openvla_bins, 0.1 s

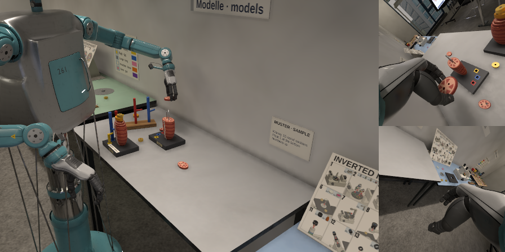R -303 206 943, 1 91 41, 97 9 -23, 65, tips 15 7 125, 21 87 126, 4 87 125. L -97 -151 1673, 0 91 41, -38 -38 85, 42, tips 15 -14 124, 21 -71 126, 4 -71 125. Base. Camera 750, 0 -91 -41

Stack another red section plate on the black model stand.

128 128 128 128 128 128 174 128 128 128 128 128 128 128 128 128 125 126 121 128 139 135 73 128 128 128 128 128 128 128 128 128 128 128 128
